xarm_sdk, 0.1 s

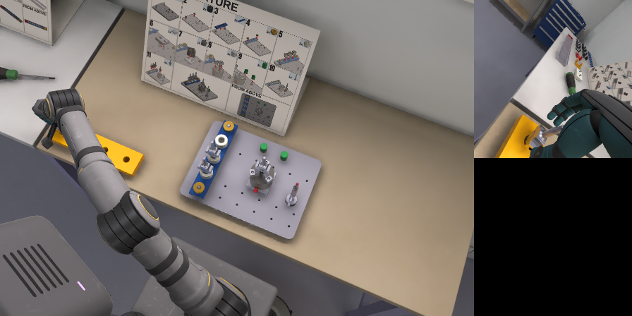R 277 560 76, 0 0 -100, 16 99 0, 42, tips 13 12 105, 18 67 106, 3 67 105. Base. Camera 9 -63 1126, 34 16 -93, 44 -90 1
arm.set_servo_cartesian([276.6, 560.5, 75.7, -179.9, 0.1, 170.9])
arm.set_gripper_position(447)
arm.move_thumb(12.8, 11.8, 105.0)
arm.move_index(17.7, 66.6, 105.6)
arm.move_middle(3.5, 67.0, 105.2)
base.move(0.0, 0.0, 0.0)

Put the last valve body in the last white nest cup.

arm.set_servo_cartesian([277.5, 561.0, 66.3, -179.8, 0.1, 170.4])
arm.set_gripper_position(446)
arm.move_thumb(12.4, 11.1, 104.9)
arm.move_index(17.7, 67.0, 104.9)
base.move(0.1, 0.1, 0.0)
